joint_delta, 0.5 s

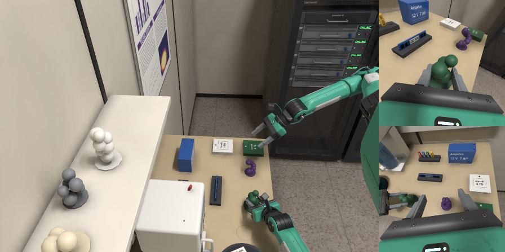R joints -47 65 23 133 -136 38 23, 443 -408 218, 71 21 -67, 28 -96 -1, 77. L joints 21 12 -68 93 -162 27 6, 454 -191 56, 39 -80 -46, -90 -44 0, 44. Torso joints 856. Camera 581 615 1158, 12 -75 -65, -99 -12 -5

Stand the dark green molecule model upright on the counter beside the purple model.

R500500501500501500500500 L493497506492505494486490
